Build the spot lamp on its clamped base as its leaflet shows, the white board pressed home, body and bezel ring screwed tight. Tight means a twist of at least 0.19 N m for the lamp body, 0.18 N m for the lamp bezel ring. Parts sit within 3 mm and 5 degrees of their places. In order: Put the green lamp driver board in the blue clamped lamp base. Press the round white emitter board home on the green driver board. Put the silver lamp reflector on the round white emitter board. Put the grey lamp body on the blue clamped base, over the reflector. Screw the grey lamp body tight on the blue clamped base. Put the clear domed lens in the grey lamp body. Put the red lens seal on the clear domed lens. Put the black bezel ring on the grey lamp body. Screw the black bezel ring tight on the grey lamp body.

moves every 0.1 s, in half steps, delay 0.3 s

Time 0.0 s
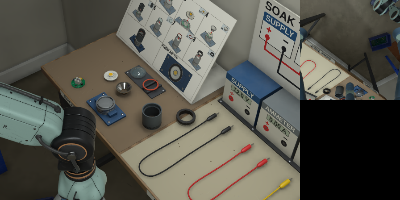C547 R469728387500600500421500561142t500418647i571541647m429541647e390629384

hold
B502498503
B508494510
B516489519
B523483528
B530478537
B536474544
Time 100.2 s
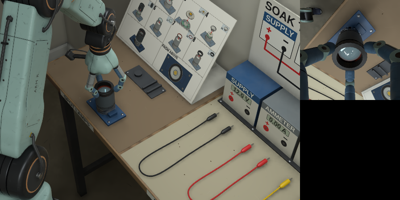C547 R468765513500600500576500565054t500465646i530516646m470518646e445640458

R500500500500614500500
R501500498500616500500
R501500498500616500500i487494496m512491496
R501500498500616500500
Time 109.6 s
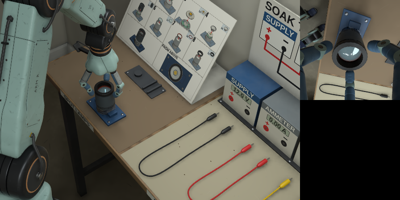C547 R468766513500600500579499561065t500459646i535520646m465520646e445640457

R500500500500386500500
R500500500500384500500
R500500500500386500500
R500500500500386500500
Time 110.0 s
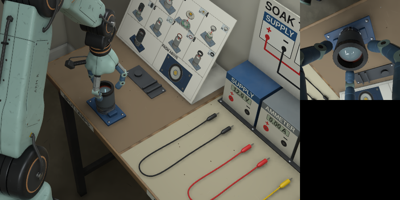C547 R468766513500600500505500600065t500459646i535520646m465520646e445640457

R500500500498386499500
R499500502498384499500
R499500502500388500500
R500500500500406500500
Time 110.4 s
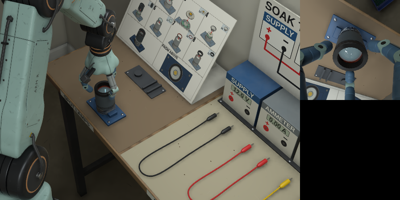C547 R468766512500600500427500569065t500459646i535520646m465520646e445640457

R501500498500430500500
R500500500500464500500
R500500500500488500500
hold
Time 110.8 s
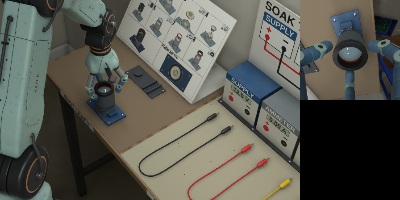C547 R468766513500600500400500499065t500459646i535520646m465520646e445640458

hold
R500500500500502500500t500504500i496498500m504498500
R500500500500504500500
R500500500500510500500i496498500m504498500
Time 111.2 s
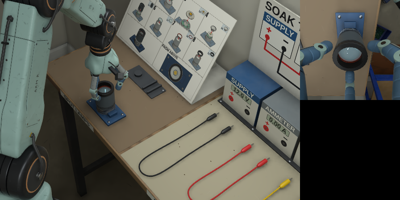C547 R468766513500600500401500488065t500459646i535520646m465520646e445640458

R500500500500520500500t500504500i496498500m504498500
R500498500500540500500i496498500m504498500
R500498500500564500500t500499500i500500501m500499500
R500500500500590500500t500503499i495497498m505496498
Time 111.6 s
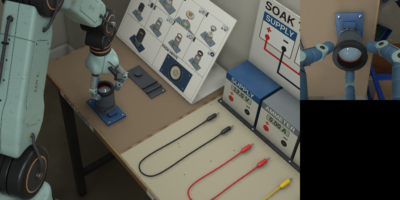C547 R468766513500600500400500494058t500463646i532519646m468519647e445640458

R500500500500608500500t500508498i489494496m511493496
R500500500500614500500t500511497i485492495m515491495
R500500500500616500500i487493496
R500500500500614500500
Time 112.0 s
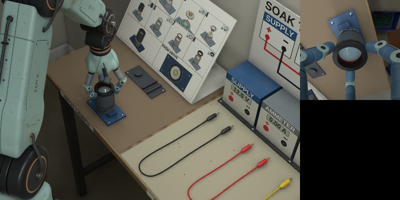C547 R468766513500600500412500547056t500464646i531518646m469518646e445640457

R500500500500614500500i487493496m513491496
R501500498500614500500
R501500498500614500500
R500500500500614500500
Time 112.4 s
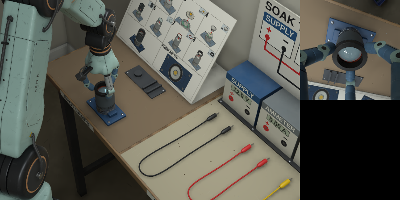C547 R468766513500600500479500598054t500465646i530517646m470518646e445640458

R500500500500616500500
R501500498502614501500
R501500498502616501500
R500500500500614500500
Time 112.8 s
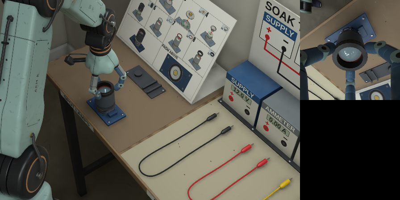C547 R468766513500600499561500579054t500465646i530517646m470518646e445640458

R500500500500612500500
R500500500500614500500
R500500500500612500500
R500500500500614500500
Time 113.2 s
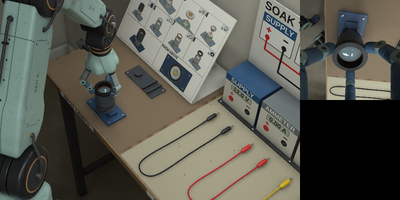C547 R468766513500600500600500504054t500465646i530517646m470518646e445640458

R500500500500614500500
R500500500500614500500
R500500500500612500500
R500500500500594500500
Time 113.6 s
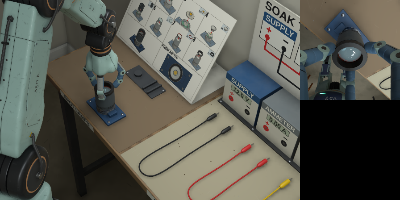C547 R468766513500600500568500427054t500465646i530517646m470518646e445640458

R500500500500570500500
R500500500500540500500
hold
hold
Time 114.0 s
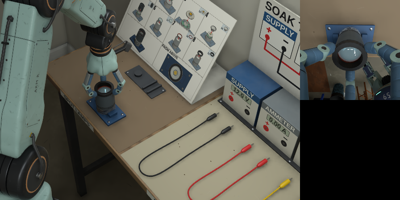C547 R468766513500600500499500400054t500465646i530517646m470518646e445640457

hold
Rt500505499i493497498m507496498
R500500500498498499500t500499500i500499500m501500500
R500500500498490499500t500498500i502501500m498501500
R500500500500480500500t500496500i504502500m497502500
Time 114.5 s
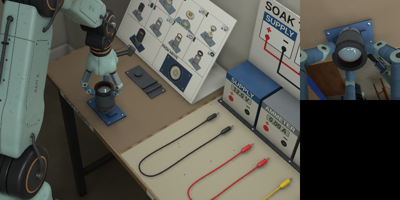C547 R468766513500600500488500401054t500465646i530517646m470518646e445640457

R500500500500458500500m497502500
R500500500500434500500
R500500500500414500500i502501500m497501500
R500500500500398500500t500499500
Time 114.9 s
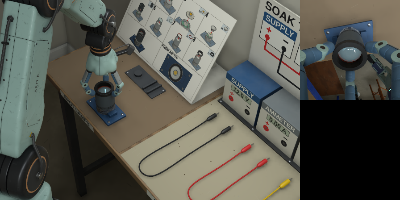C547 R468766513500600500500500400060t500462646i533519646m467519646e445640458

R500500500500392500500i501501500
R500500500500390500500
R500500500500388500500t500499500
R500500500500390500500
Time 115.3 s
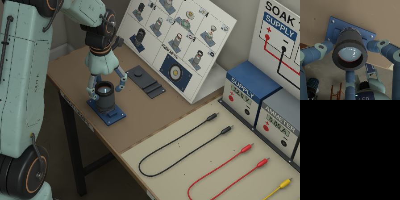C547 R468766513500600500564500423065t500460646i535520646m465520646e445640458

R500500500500390500500
R502500501500388500500
R502500501499390502500
R500500500499390502500
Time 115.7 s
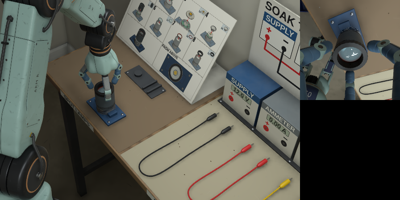C547 R468766513501600500600499496066t500459646i535520646m464520646e445640458

R500500500500388500500
R500500500500388500500
R500500500500388500500
R500500500500388500500
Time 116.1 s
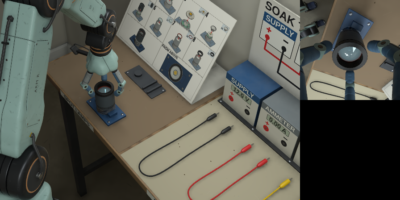C547 R468766513500600500569500572066t500459646i535520646m464520646e445640458

R500500500500388500500
R500500500500388500500
R500500500500388500500
R500500500500390500500
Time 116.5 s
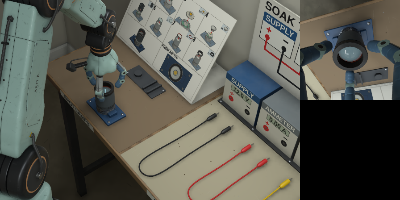C547 R468766513500600500492500600066t500459646i535520646m464520646e445640458

R500500500500390500500
R500500500501388498500
R500500500501390498500
R498500499500388500500
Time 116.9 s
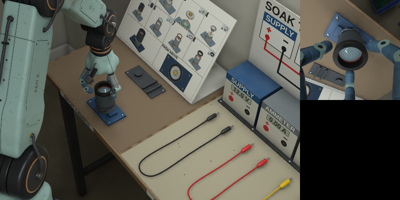C547 R468766513500600500420500560066t500459646i535520646m464520646e445640458

R500500500500390500500
R500500500500394500500
R500500500500408500500
R500500500500430500500
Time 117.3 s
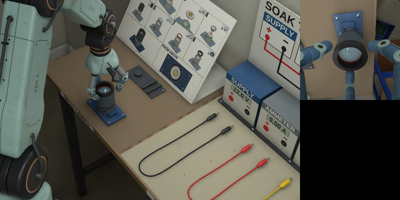C547 R468766513500600500402500481066t500459646i535520646m464520646e445640457

R500500500500460500500
hold
hold
hold
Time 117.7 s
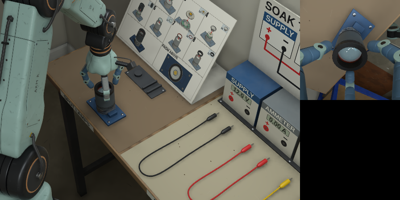C547 R468766513500600500432500427066t500459646i535520646m464520646e445640458

Rt500509500i496498500m504498500
R500500500500504500500
R500500500500510500500t500504500m504498500
R500500500500518500500t500498500i496498500m504498500
R499500498500540500500i496498500m504498500
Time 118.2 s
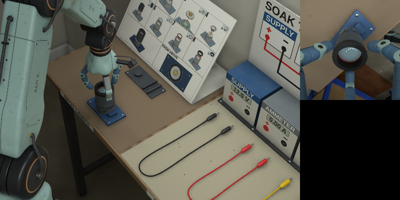C547 R468766513500600500433500426061t500463646i534520646m466520646e445640458

R500500500500566500500t500502500i499499500m501499500
R502500501500586500500t500507499i494497498m506495498
R502500501500600500500t500512497i489494496m512492496
R500500500500604500500t500511497i486492495m514491495
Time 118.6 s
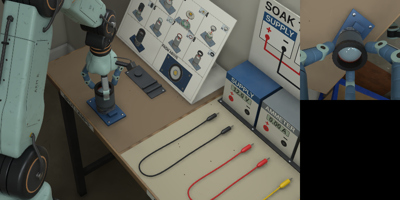C547 R468766512500600500417500444057t500462646i531518646m469519647e445640457

R500500500500606500500i487492496
R500500500500606500500
R500500500500606500500
R500500500500606500500
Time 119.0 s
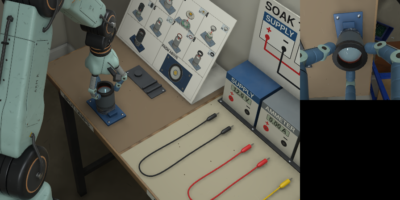C547 R468766513500600500401500516054t500465646i530518646m470519646e445640457

R502500501500606500500
R502500501500608500500
R502500501500606500500
R500500500500606500500
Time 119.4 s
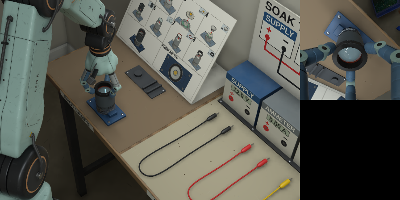C547 R468766513500600500443500582054t500465646i530517646m470519646e445640458

R501500498500606500500
R501500498502606501500
R501500498502606501500
R501500498500608500500i486494496
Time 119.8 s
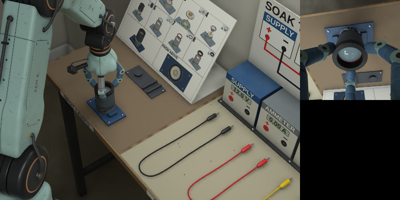C547 R468766513500600500521500598054t500465646i530517646m470519646e445640458

R500500500500608500500
R500500500500608500500
R501500498500606500500
R501500498500606500500
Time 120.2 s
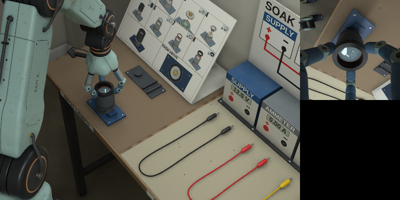C547 R468766513500600500586500551054t500465646i530517646m471519646e445640458

R501500498500604500500
R501500498500592500500
R501500498500578500500
R500500500500562500500
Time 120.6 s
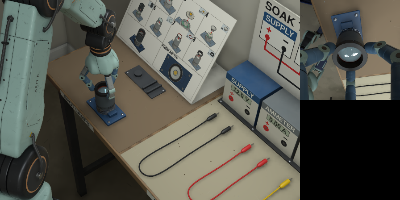C547 R468766513500600500596500474054t500465646i530517646m471519646e445640458

R500500500500544500500
R500500500500534500500
R500500500500526500500t500511497i485496496m511491496
R500500500500514500500
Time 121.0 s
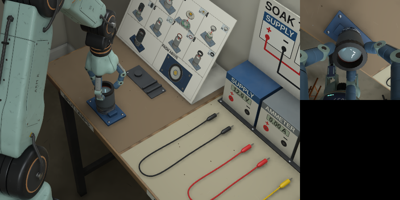C547 R468766513500600500569500428054t500465646i530517646m471519646e445640458

hold
hold
R500500500500516500500
R500500500500532500500
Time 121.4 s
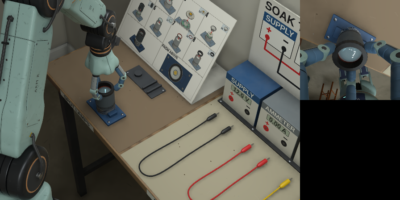C547 R468766513500600500558500418054t500465646i531517646m471520646e445640458

R500500500500532500500i484497496m511489496
R500500500500526500500
R500500500500516500500
hold
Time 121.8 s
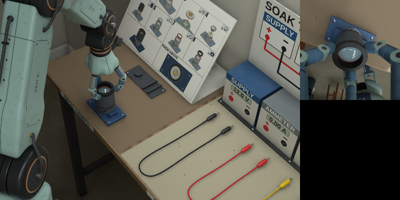C547 R468766513500600500546500411054t500465646i531516646m471520646e445640458

hold
R500500500498516499500i484498496m510488496
R500500500500532500500
R501500498500532500500
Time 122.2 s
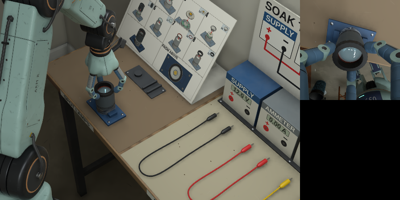C547 R468766513500600500538500407054t500465646i531517646m471520646e445640458

R501500498500526500500i483499495
R500500500500516500500
hold
hold
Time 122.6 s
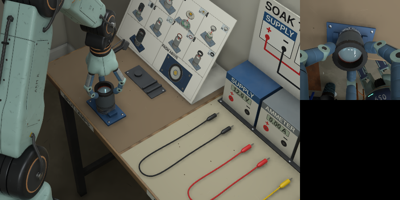C547 R468766513500600500520500402054t500465646i531516646m471520646e445640458

Rt500505499i492499499m505493499
Rt500501500i500500501m501500500
Rt500498500i502501500m498501500
Rt500496500i503502500m496502500
Rt500489500i508506500m490504500
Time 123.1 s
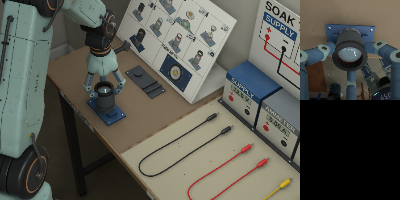C547 R468766513500600500517500401054t500465646i531516646m471520646e445640458

Rt500478500i518512500m481508500
Rt500482500m483507500
Ri511507500
hold
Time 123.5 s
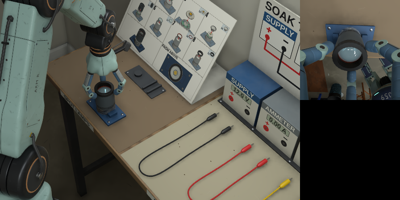C547 R468766513500600500516500401069t500457647i537520647m465524647e445640458

Rm498500500
hold
R500498500
R500492500
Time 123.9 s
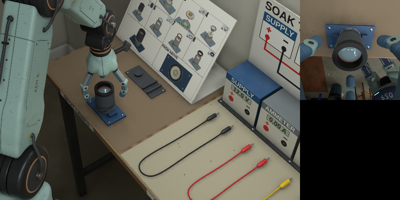C547 R468766513500600500516500401100t500442646i550529647m450529647e445640458

R500484500
R502466501
R503442503
R510430507
R521428514
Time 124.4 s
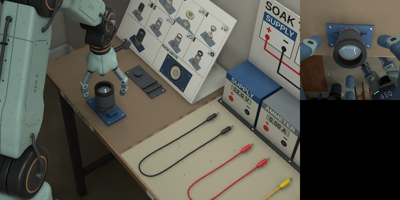C547 R468762513500600500516500401100t500442646i550529647m450529647e444638455

R526436520
R526450520
R518464516
R511478511
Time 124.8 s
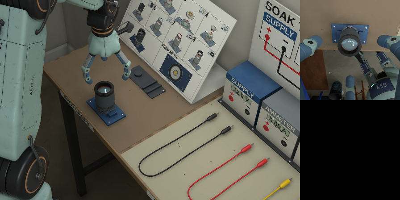C547 R472747515500600501516500401100t500442646i550529647m450529647e443635450

R507488506
hold
hold
hold
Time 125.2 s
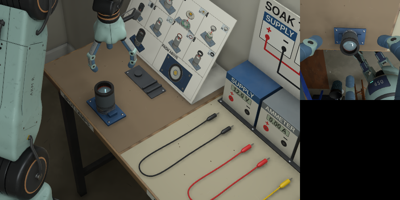C547 R475741518500600500516500401100t500442646i550529647m450529647e443635449

hold
hold
hold
hold
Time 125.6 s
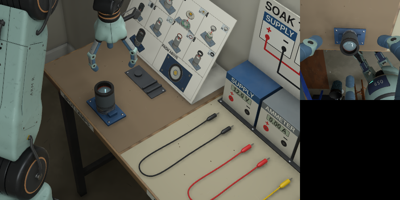C547 R475741518500600500516500401100t500442646i550529647m450529647e443635449

hold
hold
hold
hold
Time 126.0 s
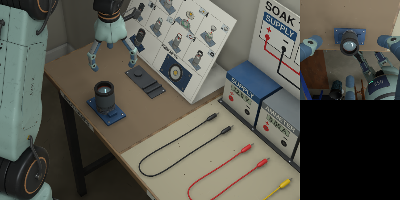C547 R475741518500600500516500401100t500442646i550529647m450529647e443635449

done
